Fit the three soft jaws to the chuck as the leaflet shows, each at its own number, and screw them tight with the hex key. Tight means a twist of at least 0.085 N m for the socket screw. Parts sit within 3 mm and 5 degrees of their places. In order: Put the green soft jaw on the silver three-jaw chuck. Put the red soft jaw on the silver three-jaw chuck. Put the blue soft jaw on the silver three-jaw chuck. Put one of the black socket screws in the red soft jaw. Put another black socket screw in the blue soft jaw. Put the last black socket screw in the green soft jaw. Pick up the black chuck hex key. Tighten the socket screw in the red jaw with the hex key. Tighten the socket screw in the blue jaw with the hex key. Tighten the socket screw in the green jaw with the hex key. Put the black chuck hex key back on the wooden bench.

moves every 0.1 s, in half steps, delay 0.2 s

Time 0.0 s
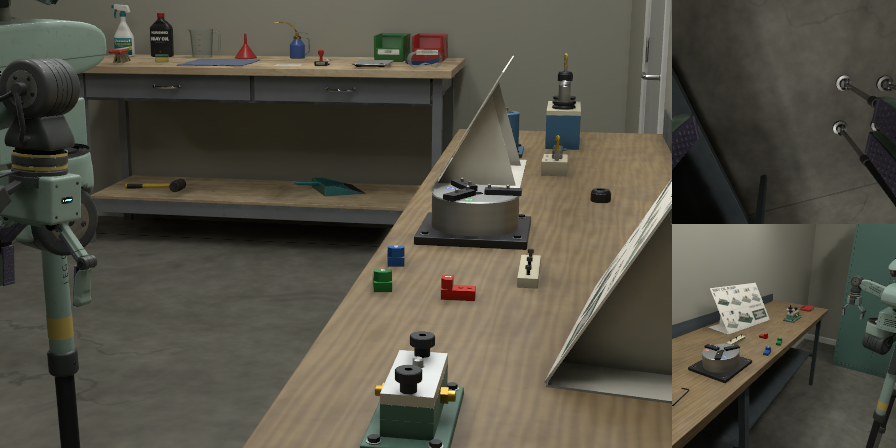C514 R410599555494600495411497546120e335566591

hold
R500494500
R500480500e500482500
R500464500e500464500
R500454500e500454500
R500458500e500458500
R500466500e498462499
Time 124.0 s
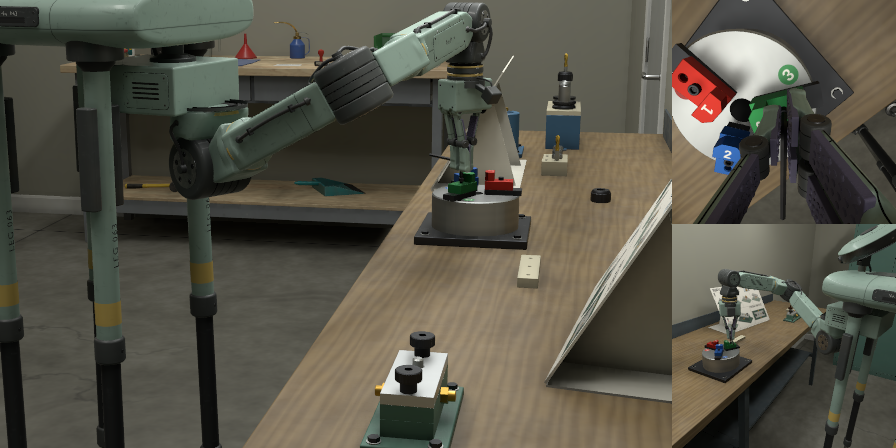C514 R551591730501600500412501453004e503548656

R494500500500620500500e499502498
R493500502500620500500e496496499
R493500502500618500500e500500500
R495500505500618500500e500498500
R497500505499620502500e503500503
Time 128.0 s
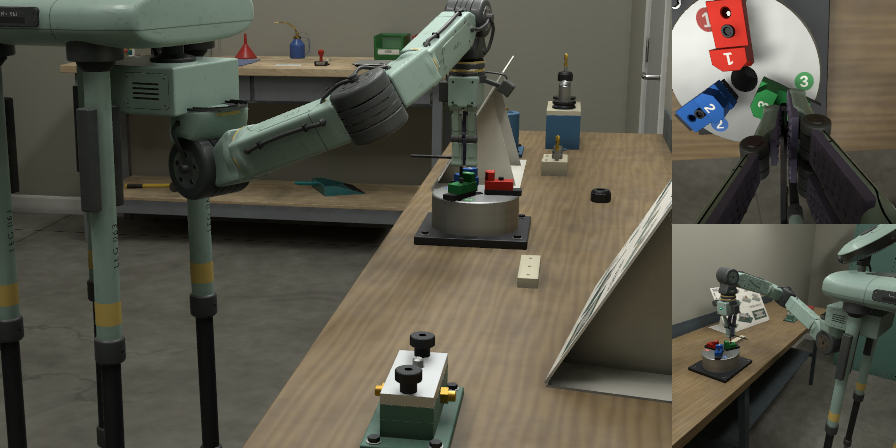C514 R552589732500600500497500400004e509557658

R499508504500426500500
R499514502500480500500
R501512498500544500500e491488496
R502504494500592500500e479468492
R500500492500616500500
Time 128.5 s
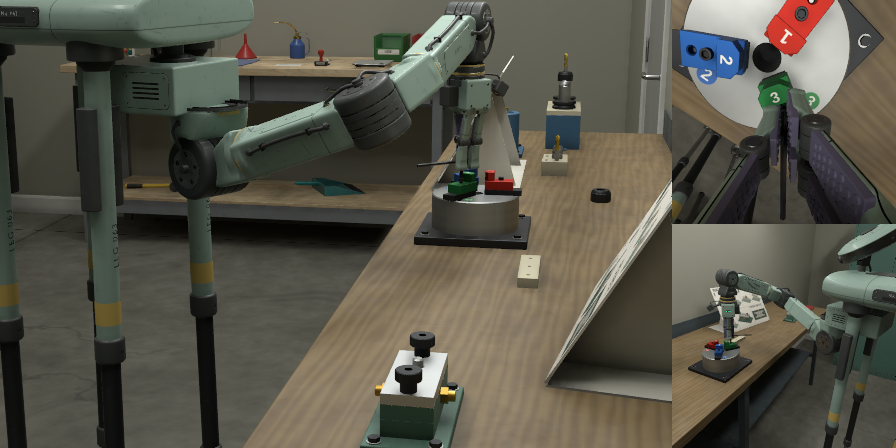C514 R552591732500600500544500410004e510559658

R500500492500620500500
R498500493500620500500
R497500495500620500500e486478498
R495500495498622501500
R495500497499622502500e494492498
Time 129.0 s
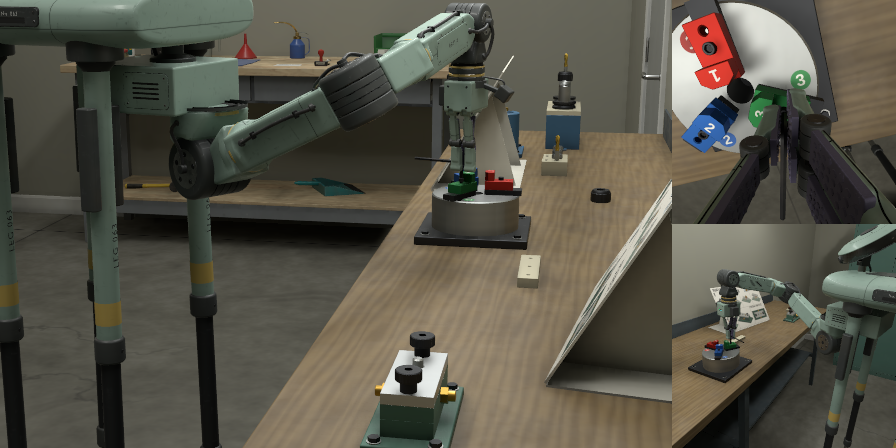C514 R552591731501600501444501417004e505551656

R493500496500620500500e497502495
R492500498500620500500e501508496
R494500500499620502500e501502498
R493500502499620502500e498496499
R493500502500620500500e500500500
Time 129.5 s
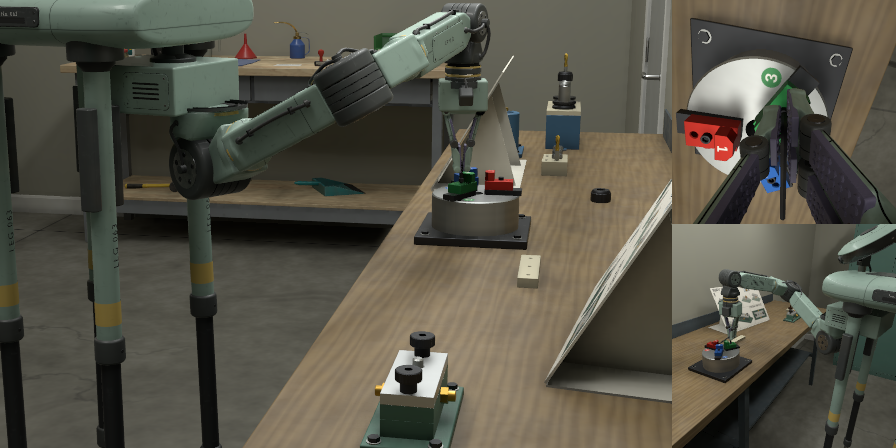C514 R550591730501600500401501513004e503549655

R495500505500620500500e498496501
R497500505499622502500e501500502
R497500505499622502500e507506504
R498500506500620500500e503502503
R500500506500620500500e503502503
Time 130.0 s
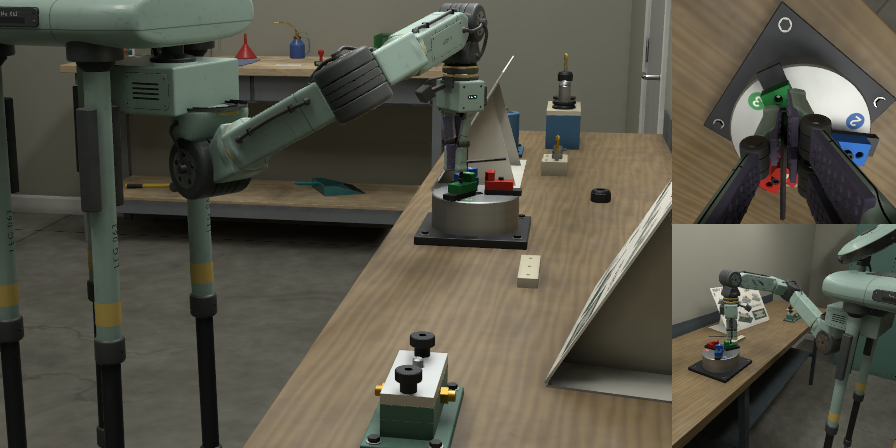C514 R549591731500600500467500595004e503548656

R502500507500622500500e501496504
R502500507500620500500e503500503
R505500505500620500500e503500503
R505500503500620500500e503498505
R506500502500622500500e499494504
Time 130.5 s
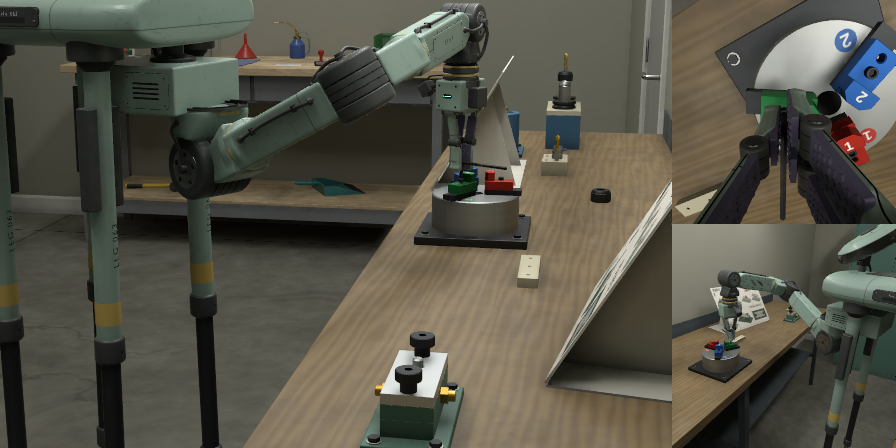C514 R549591733500600500569500572004e504549657

R506500502498614499500e499496502
R504500501500572500500
R502500501500528500500
hold
hold
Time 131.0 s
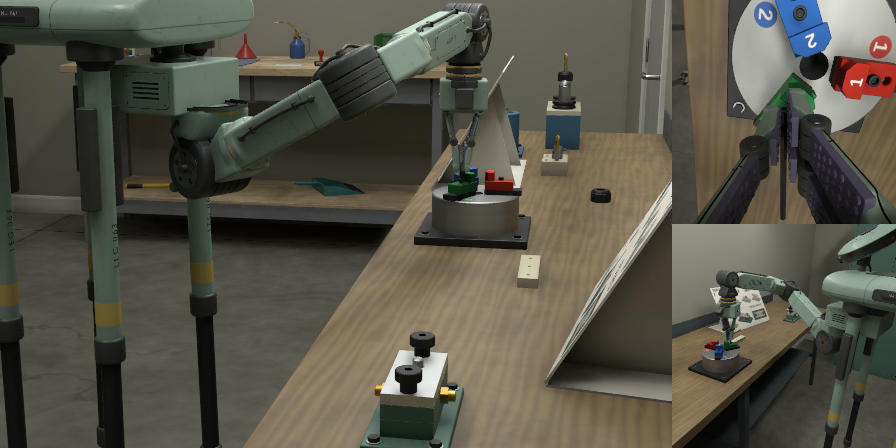C514 R551591733499600500600501494004e504548658

R500492500
R498484499500492500500
R496484499501450498500
R494494498500406500500
R494502498500382500500e523546498
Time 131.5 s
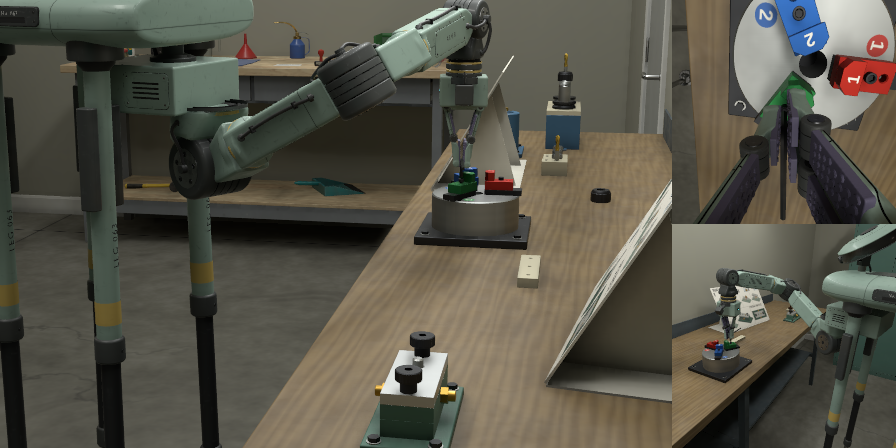C514 R551589733500600500600500498004e504547658

R494502498500382500500
R495500497498380499500e509520498
R496500493498380499500e501506496
R498500493500376500500e493494494
R500500494500378500500e495498495
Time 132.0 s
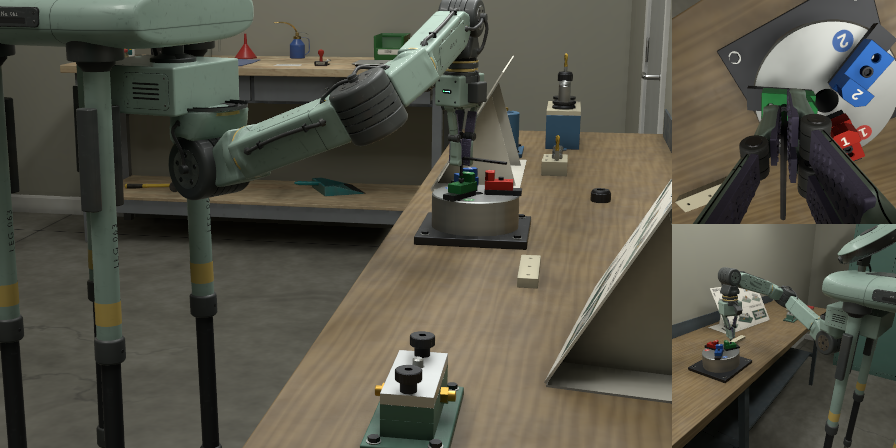C514 R549589732500600500551500586004e508557657

R502500492500378500500e495498497
R502500494500378500500e499506496
R503500495500380500500e499502498
R505500495500380500500e497496497
R505502495500378500500e500500500
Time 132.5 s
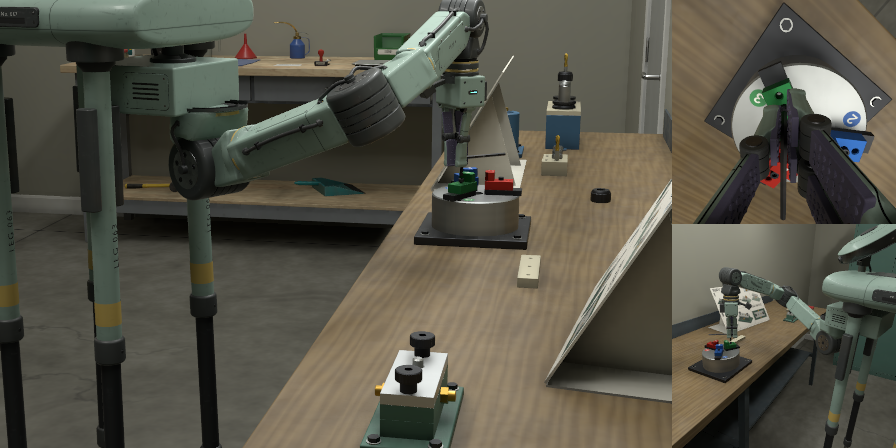C514 R549589731500600500446500584004e507557656

R505500497500378500500e498496499
R506500500501378498500e502504501
R508500500501378498500e501498502
R508500502500378500500e503502503
R505500503500378500500e501494504
